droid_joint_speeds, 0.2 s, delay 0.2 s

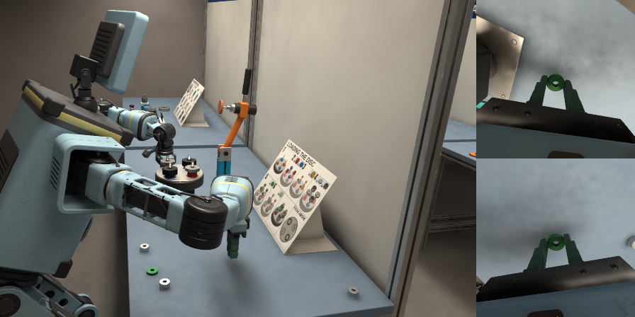R joints 107 70 -89 117 -98 83 -114, 436 -349 46, 0 0 -100, 32 95 0, 32. L joints 116 50 -98 108 -95 81 -129, 488 243 51, 1 0 -100, 13 99 0, 32. Torso joints 391. Base. Camera -208 -1250 719, 55 77 -32, 82 -56 6

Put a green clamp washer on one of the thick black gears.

[0.20, -0.08, 0.19, 0.06, 0.23, 0.31, 0.13, 1.00, 0.26, 0.03, 0.21, 0.03, 0.29, 0.34, 0.00, 1.00, -0.002, 0.000, 0.000, 0.00]
